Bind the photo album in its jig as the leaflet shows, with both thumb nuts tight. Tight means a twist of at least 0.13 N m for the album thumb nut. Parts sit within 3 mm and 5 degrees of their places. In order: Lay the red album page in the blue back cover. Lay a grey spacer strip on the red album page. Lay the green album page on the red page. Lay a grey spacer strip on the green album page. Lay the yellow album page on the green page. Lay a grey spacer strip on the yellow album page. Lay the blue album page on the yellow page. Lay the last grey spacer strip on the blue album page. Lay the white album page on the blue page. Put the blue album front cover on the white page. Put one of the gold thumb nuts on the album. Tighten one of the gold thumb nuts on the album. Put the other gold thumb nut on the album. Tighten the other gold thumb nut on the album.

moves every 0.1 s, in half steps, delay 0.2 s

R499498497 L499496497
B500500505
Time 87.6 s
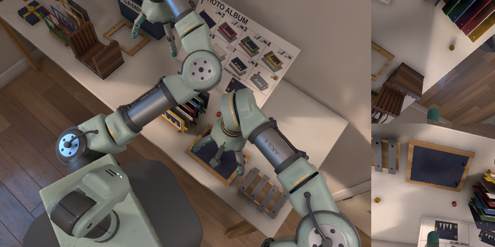C565 R533686319500600500448500586142t500418647i571541647m429541647e563624255 L486669407500600500552500414142t500582647i571459647m429459647e514637349

B500500519
B500500537
L496498498 B500500553
B500500564
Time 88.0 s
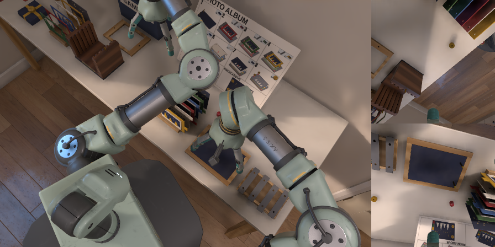C565 R531686322500600500444500583142t500418647i571541647m429541647e563624261 L479669408500600500556500417142t500582647i571459647m429459647e509637352

B500500568
B500500566
B500500557
B500500542
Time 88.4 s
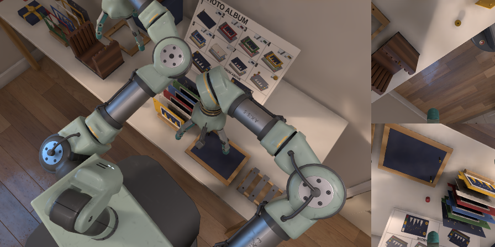C565 R517686335500600500430500571142t500418647i571541647m429541647e562624280 L451669410500600500570500429142t500582647i571459647m429459647e492637360

B500500523
hold
hold
hold
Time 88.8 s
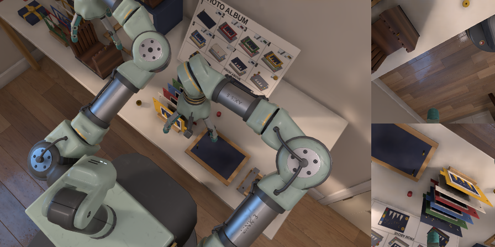C565 R511686340500600500424500565142t500418647i571541647m429541647e560624289 L439669409500600500576500435142t500582647i571459647m429459647e484637362

hold
hold
R503500497500486500500t500503500i498499500m502499500
R510502496500472500500t500507502i491495503m509495503
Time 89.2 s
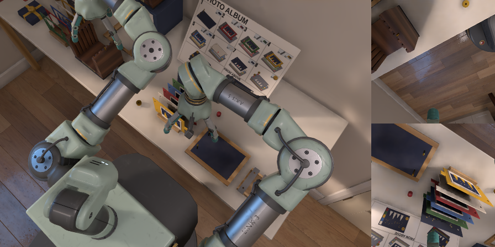C565 R512686340500600500424500565142t500418647i571541647m429541647e560624289 L440669409500600500576500435142t500582647i571459647m429459647e484637362

R518504494500460500500t500503500i498499500m502499500
R518504494502456501500t500504499i497498499m503498499
R518504494502454501500t500502499 L502496496
R515504495502454501500t500506499i495497499m505497499
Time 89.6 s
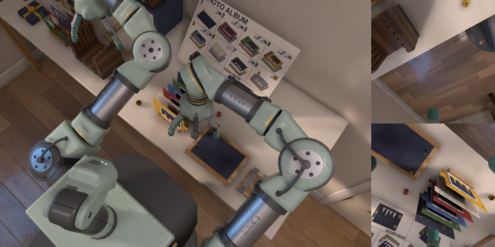C565 R514687339500600500414500551137t500423647i566538648m434538648e561625288 L440669409500600500576500435142t500582647i571459647m429459647e484637362

R515504495500454500500t500505502i493496502m507496502
R515504495502456501500t500515502i480489503m520489503
R518504494502456501500t500504500i497498500m503498500
R518504494502456501500t500506498i497499498m503499498
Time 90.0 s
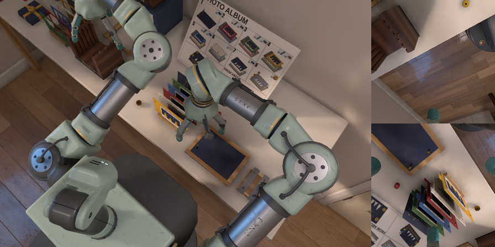C565 R516688339499600500404499527119t500431648i558533648m442533648e563626286 L440669409500600500576500435142t500582647i571459647m429459647e484637362

R518504494502454501500t500503498
R518504494502454501500t500506499i500500498m500500498
R517504496504454502500t500501500i497498500m503498500
R517504496504456502500t500503500i496497500m504497500
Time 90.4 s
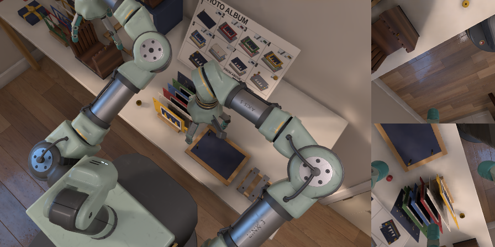C565 R519689339498600501400498502109t500439646i554532647m446532647e565627285 L440669409500600500576500435142t500582647i571459647m429459647e484637362

R517504496504456502500i495497500m505497500
R518504494504456502500t500507500i493496500m507496500
R518504494504454502500t500509500i496498500m504498500
R516504493504454502500t500509500i495497500m505497500
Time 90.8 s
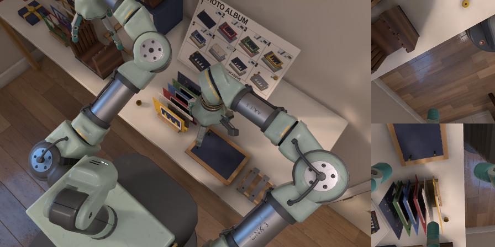C565 R522690338497600502403498477098t500442646i549529646m451529646e568628283 L440669409500600500576500435142t500582647i571459647m429459647e484637362

R515506495504454502500t500507500i496497500m504497500
R517506496504456500500t500505500i492496500m508496500
R517506496506456500500t500504500i496498500m504497500
R517504496506456500500t500504500i493496500m507496500
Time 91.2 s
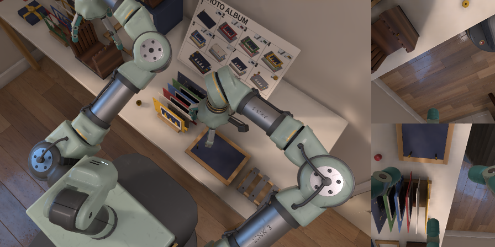C565 R524691338495600503412498452083t500452646i544525647m456525647e570629281 L440669409500600500576500435142t500582647i571459647m429459647e484637362

R515504495506456502500t500505500
R515504495506454502500t500505500i493496500m507496500
R516504493508454501500t500505500
R518504494508454501500t500505500i496497500m504498500
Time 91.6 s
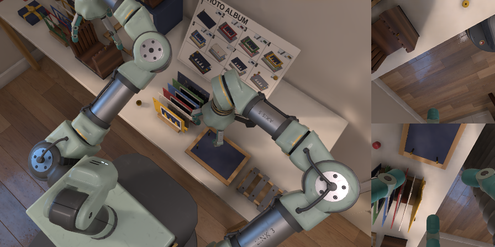C565 R527693338494600505427499432069t500457647i537521647m463521647e573631278 L440669409500600500576500435142t500582647i571459647m429459647e484637362

R518504494508456501500t500505500i496497500m504498500
R515504495508456501500t500508500i492496500m504498500
R515504495508456501500t500505500i495498500m504498500
R515504495508456501500t500505500i493496500m507496500
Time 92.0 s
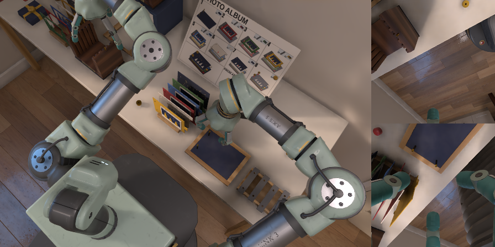C565 R530694337491599508446502416057t500464647i532518647m468519647e576633275 L440669409500600500576500435142t500582647i571459647m429459647e484637362

R517504496510456502500t500505500m504497500
R517504496511456500500t500509500i496497500m507496500
R518504494511456500500t500505500i496497500
R515504495511456500500t500505500i495498500m508496500
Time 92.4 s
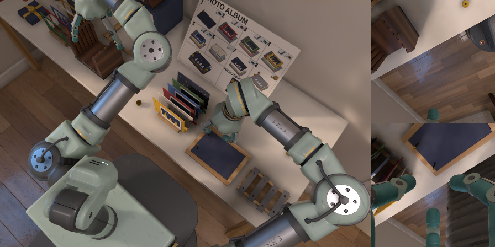C565 R532695337488599510469506405043t500471647i525514647m473515647e579635272 L440669409500600500576500435142t500582647i571459647m429459647e484637362

R517504496511456500500t500505500i495498500m505498500
R515504495513456501500i495498500m505497500
R518504494513456499500t500505500i496497500m505497500
R518504494513456499500t500504500i496497500
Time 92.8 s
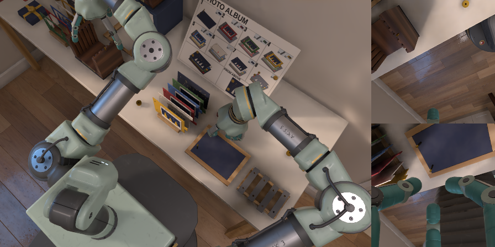C565 R535696337485598513494512401029t500478647i520512647m480512647e581637269 L440669409500600500576500435142t500582647i571459647m429459647e484637362

R518504494513456499500t500505498i494496497m506496497
R517504496515456500500t500512495i484491492m515491492
R515504495515456500500t500503499i496498498m504497498
R515504495515456500500t500506497i492496496m508495496
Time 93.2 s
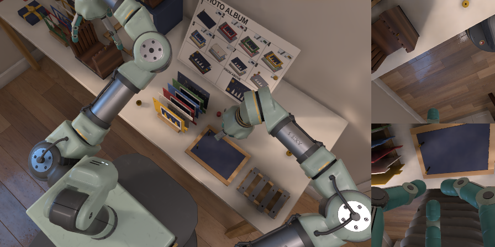C565 R538697336482597516518520404013t500485645i513507644m488507644e584640266 L440669409500600500576500435142t500582647i571459647m429459647e484637362

R515506495515456500500t500494503i507504504m492504504
R517506496516458498500m493504504
R517506496518458499500i507504504
R517504496518458499500
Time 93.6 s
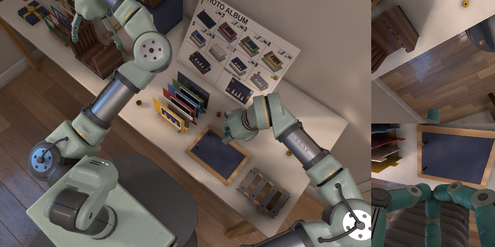C565 R541698336477595520541528413012t500485645i512507645m488506645e587643262 L440669409500600500576500435142t500582647i571459647m429459647e484637362

R516504493518458499500
R515504495519460497500
R510502496514470497500
hold
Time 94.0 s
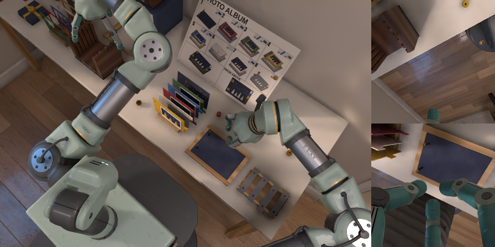C565 R543699336473593523560535428018t500483646i515509646m485508646e589647258 L440669409500600500576500435142t500582647i571459647m429459647e484637362

hold
hold
hold
hold
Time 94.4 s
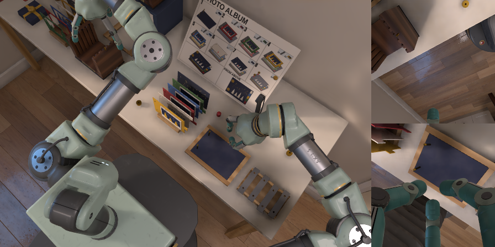C565 R544699336472593525566537434018t500483646i515509646m485508646e590648257 L440669409500600500576500435142t500582647i571459647m429459647e484637362

hold
R497496497
R497494497
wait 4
R496504500512492498500t500502499i498499499m503499499 Lt500492500i493504500m507504500
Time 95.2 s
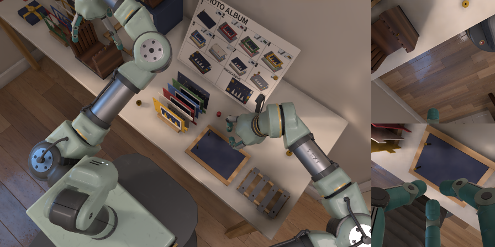C565 R544699335472593524566537434018t500483646i515509646m485508646e589647257 L440669409500600500576500435142t500582647i571459647m429459647e484637362

R494512504523484496500t500505498i494496497m507496497 Lt500488500i489506500m511506500
R491518505533476494500t500502499i498499499m503499499 Lt500489500i490506500m510506500
R491520507535474493500t500504498i494497497m506497497 Lt500491500i491505500m509505500
R491520507535472493500t500498502i503502502m496502502 Lt500494500i490506500m510506500
R490520509535472493500m496502502 Lt500495500i490506500m510506500
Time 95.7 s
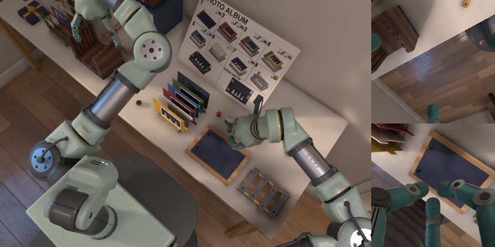C565 R543701336472590533572543445010t500486645i511507644m489506645e592652253 L440669409500600500576500435124t500570647i560465647m440465647e484637362

R492520510535472493500t500497502 Lt500495500i491505500m509505500
R489518511535472493500 Lt500493500i490506500m510506500
R489518511535472493500 Lt500492500i490506500m510506500
R488518513535474493500 Lt500492500i490506500m510506500
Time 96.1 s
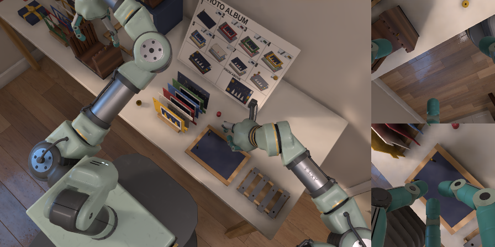C565 R542704338469584545581548466016t500484647i514508646m486508646e594659249 L440669409500600500576500435102t500563647i549471647m451471647e484637362

R488518513535474493500e508544481 Lt500492500i490506500m510506500
R488518513535474493500 Lt500492500i490506500m510506500
R487520512535472493500 Lt500491500i489506500m511506500
R486520514535472493500 Lt500490500i489506500m511506500
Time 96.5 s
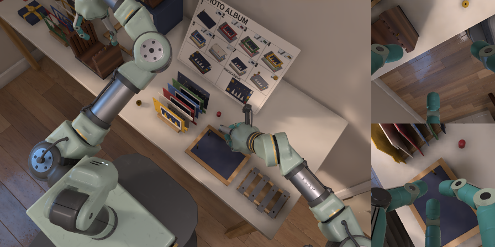C565 R540707341464575556586549489016t500484647i514508646m486508647e595665246 L440669409500600500576500435077t500553647i538478647m462478647e484637362

R484520513535472493500 Lt500488500i489506500m511506500
R483518515535474493500 Lt500488500i489506500m511507500
R483518515535474493500 Lt500487500i489507500m511507500
R485518515537474494500 Lt500487499i495503499m505503499
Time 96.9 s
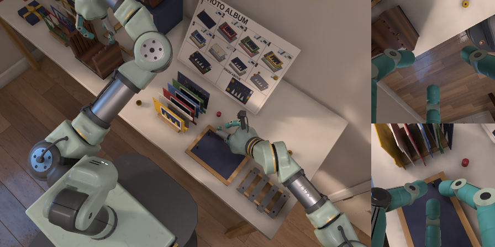C565 R538711344458565564588546512016t500484647i514508646m486508647e595673244 L440669409500600500576500435050t500540647i525485647m475485647e484637362

R485518515537472494500 Lt500487499i495503499m505503499
R484518517535472493500 Lt500487500
R482518517535474493500 Lt500494497i489506495m511506495
R482518518535474493500 Lt500498500i499501500m501500500
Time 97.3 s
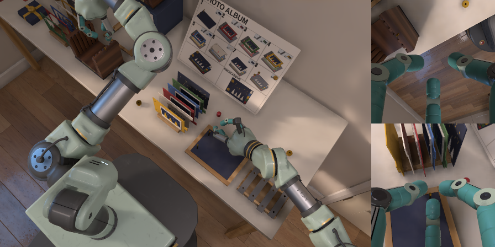C565 R536714346450553568586538534016t500484647i514508646m486508647e595681243 L440669409500600500576500435027t500524646i517490646m483490646e484637362

R480518518535474493500 Lt500495498i495503498m505503498
R479518520535472493500 Lt500485495i486508492m514508492
R476516521538472492500 Lt500500501i502499501m498499501
R476516521538472492500 Lt500496498i494504497m506504497
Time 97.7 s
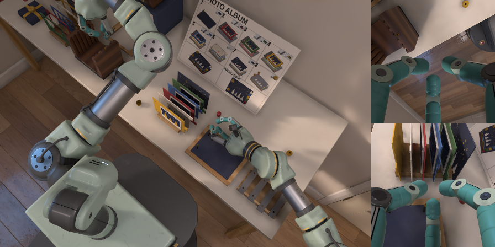C565 R533716350441542569581526553016t500484647i514508646m486508647e593691244 L440669409500600500576500435014t500517645i512493645m488493645e484637362

R476516521538472492500 Lt500507504i509494505m491494505
R477516519535474493500
R476516521528478494500
R475516520521484496500
